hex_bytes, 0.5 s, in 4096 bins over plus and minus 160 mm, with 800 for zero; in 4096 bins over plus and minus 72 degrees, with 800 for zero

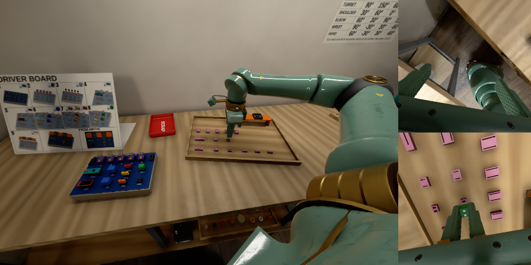R 127 360 426, 0 100 0, 6 0 100, 13. L -491 177 -37, 0 100 0, 79 0 61, 110. Base. Head -38 40. Camera 414, 0 64 77, 100 0 0

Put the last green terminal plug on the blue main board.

8027F979F800800800FFF800800800800800800000800800800800800
